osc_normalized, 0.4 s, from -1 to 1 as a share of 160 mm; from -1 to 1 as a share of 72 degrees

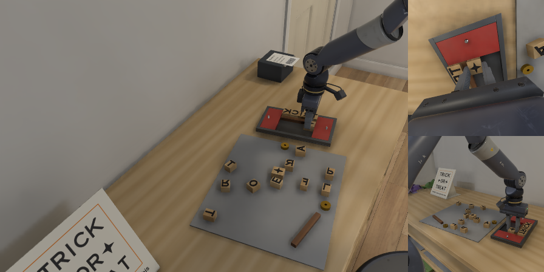R 581 -13 833, 1 1 -100, -35 94 0, 29. Camera 138 851 1553, 58 -52 -63, -71 -70 -7

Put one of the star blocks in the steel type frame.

[-0.002, -0.011, -0.009, 0.000, 0.000, 0.000, 0.63]
